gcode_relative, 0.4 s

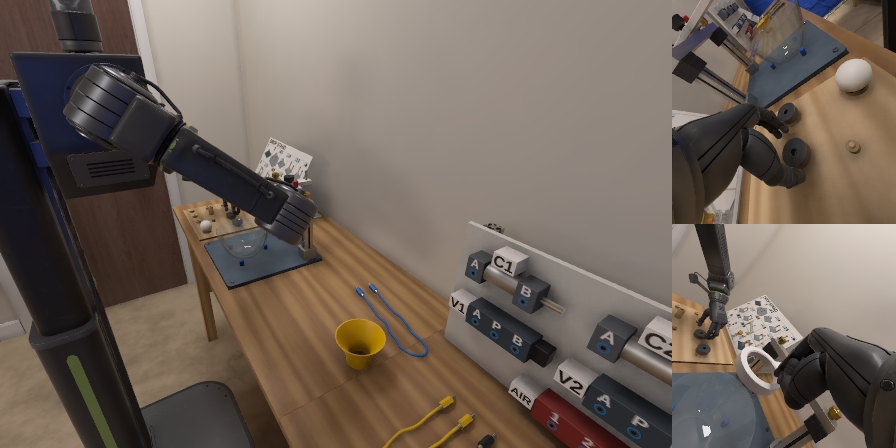R 343 122 245, 34 32 -88, 63 62 47, 0, tips 18 37 68, 14 40 105, 5 37 62, -9 34 56, -19 32 50. L 397 454 38, 0 0 -100, -24 97 0, 54, tips 12 -6 104, 20 -72 105, 5 -72 105, -8 -33 55, -18 -33 50. Base. Camera 59 -813 590, 50 75 -44, 83 -55 2

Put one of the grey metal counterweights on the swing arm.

T2 G91 G1 X-0.3 Y0.5 Z-7.2 A0.0 B0.0 C0.0 S53.9
